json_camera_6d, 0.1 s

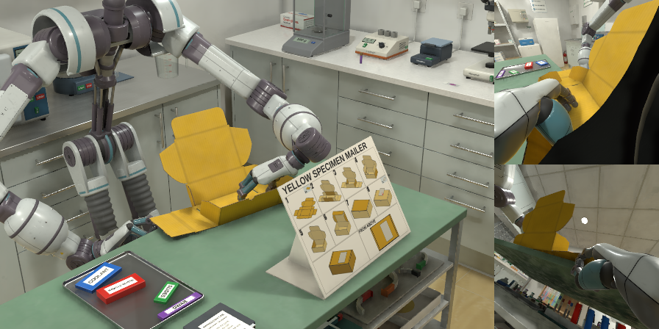R -274 246 2094, 95 31 -4, 26 -85 -45, 0, tips 45 96 117, 40 136 149, 7 50 80. L 30 92 2163, -28 65 70, 84 -18 51, 82, tips 24 -7 154, 30 -110 155, 7 -110 154. Base. Camera 1905, -2 -91 -42
{"right": {"position": [-0.274, 0.246, 2.094], "rotation": [0.175, -0.418, 0.891, 0.257, -0.855, -0.451], "gripper": 0.000, "thumb": [0.045, 0.096, 0.117], "index": [0.040, 0.136, 0.149], "middle": [0.007, 0.050, 0.080]}, "left": {"position": [0.030, 0.092, 2.163], "rotation": [-0.459, -0.735, 0.500, 0.843, -0.183, 0.505], "gripper": 0.082, "thumb": [0.024, -0.007, 0.154], "index": [0.030, -0.110, 0.155], "middle": [0.007, -0.110, 0.154]}, "base": [0.000, 0.000, 0.000]}

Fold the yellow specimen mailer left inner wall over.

{"right": {"position": [-0.274, 0.234, 2.087], "rotation": [0.156, -0.422, 0.893, 0.276, -0.850, -0.450], "gripper": 0.000, "thumb": [0.045, 0.096, 0.117], "index": [0.040, 0.137, 0.149], "middle": [0.007, 0.049, 0.080]}, "left": {"position": [0.029, 0.097, 2.167], "rotation": [-0.457, -0.738, 0.497, 0.843, -0.181, 0.507], "gripper": 0.083, "thumb": [0.022, -0.006, 0.154], "index": [0.030, -0.110, 0.155], "middle": [0.006, -0.110, 0.155]}, "base": [0.000, 0.000, 0.000]}
